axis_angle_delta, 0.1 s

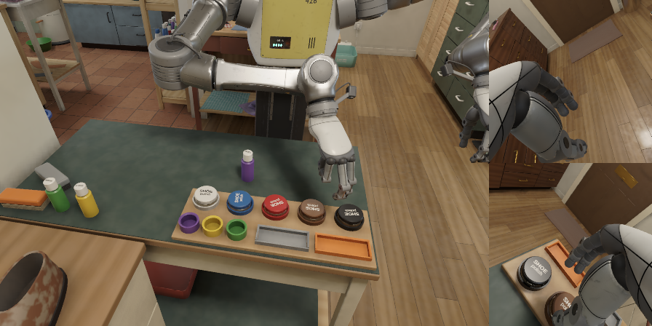R 670 47 905, 4 1 -100, 97 26 4, 62, tips 12 12 134, 26 91 136, 7 91 135, -11 43 71. L 565 401 922, 0 0 -100, -100 -9 0, 42, tips 14 -21 134, 25 -80 135, 7 -80 135, -12 -81 131. Base. Camera 1193 -137 1376, -78 -2 -63, -2 100 0

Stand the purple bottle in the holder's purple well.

right position: -2.2 -3.5 1.3; rotation: -0.22 0.21 -0.95 2.6; gripper: 6.3; thumb: 0.0 -0.1 0.0; index: 0.0 0.0 0.0; middle: 0.0 0.0 0.0; ring: 0.0 0.0 0.0
left position: 0.0 0.0 0.0; rotation: 0.97 0.14 0.18 0.1; gripper: 4.3; thumb: 0.0 0.0 0.0; index: 0.0 0.1 0.0; middle: 0.0 0.0 0.0; ring: 0.0 -0.1 0.0
